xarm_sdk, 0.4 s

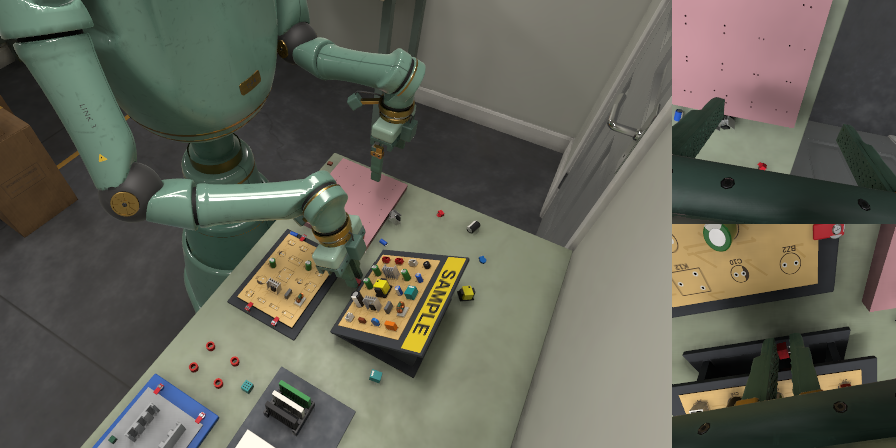R 454 -132 831, 34 3 -94, -8 100 0, 13. L 389 135 897, 0 0 -100, 0 100 0, 110. Base. Camera 650 -555 1585, -30 54 -79, 86 51 1
right.set_servo_cartesian([453.6, -132.5, 830.6, 179.9, 19.9, -175.3])
right.set_gripper_position(102)
left.set_servo_cartesian([389.1, 134.5, 896.9, 180.0, -0.1, -180.0])
left.set_gripper_position(850)
base.move(0.0, 0.0, 0.0)

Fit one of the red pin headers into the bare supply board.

right.set_servo_cartesian([424.8, -138.4, 857.3, 179.6, 19.3, -175.9])
right.set_gripper_position(86)
left.set_servo_cartesian([389.1, 134.6, 897.2, 180.0, 0.0, -180.0])
